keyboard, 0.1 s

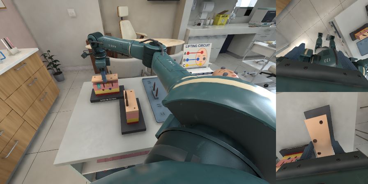R -199 354 561, 0 100 0, -18 0 98, 56. L -260 -11 -48, 0 100 0, 62 0 79, 110. Base. Head -52 40. Camera 1376, 0 64 77, 100 0 0

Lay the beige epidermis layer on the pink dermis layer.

R> f1 x14
